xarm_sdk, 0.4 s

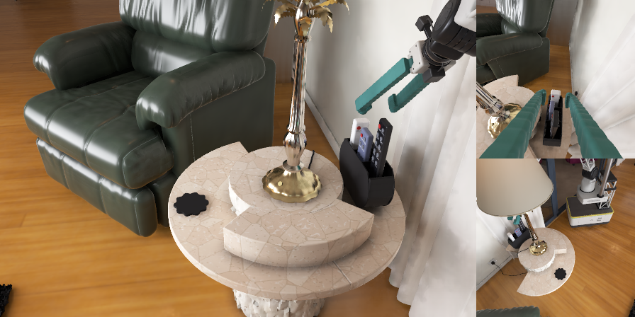R 923 703 337, 48 47 -74, 69 -72 -1, 64. Camera -159 357 898, 65 51 -57, 61 -79 -1
arm.set_servo_cartesian([923.2, 702.8, 337.0, -179.4, -42.4, 43.5])
arm.set_gripper_position(286)

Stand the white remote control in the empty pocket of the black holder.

arm.set_servo_cartesian([913.2, 693.2, 343.1, -179.3, -41.6, 43.5])
